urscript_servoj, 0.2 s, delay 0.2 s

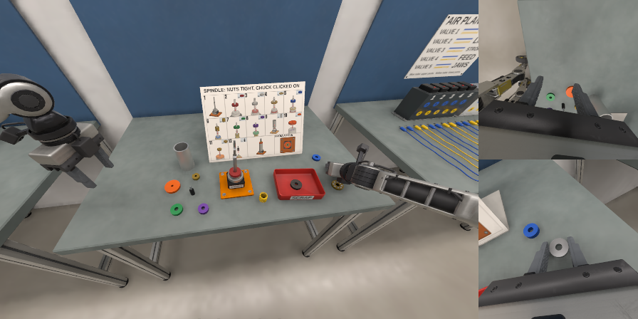R joints 48 62 -79 90 11 -38 -98, 554 -388 18, 75 -14 -64, -19 -98 0, 36. L joints 113 76 -116 110 93 -85 117, 388 371 181, 0 0 -100, 99 -10 0, 58. Torso joints 485. Base. Head 0 46. Camera 121 0 509, 70 0 -72, 0 -100 0
servoj([0.8326, 1.0793, -1.3791, 1.5776, 0.2007, -0.6585, -1.7171]) # right
rq_move(172) # right
servoj([1.9637, 1.3309, -2.0188, 1.9191, 1.6317, -1.4798, 2.0343]) # left
rq_move(121) # left
set_torso([0.485])
set_base([0.000, 0.000, 0.0000])
set_head([-0.0007, 0.8022])

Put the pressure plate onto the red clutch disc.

servoj([0.8509, 1.0960, -1.3808, 1.6069, 0.2266, -0.6723, -1.7381]) # right
rq_move(202) # right
servoj([1.9639, 1.3319, -2.0189, 1.9198, 1.6315, -1.4798, 2.0341]) # left
set_head([-0.0024, 0.8011])
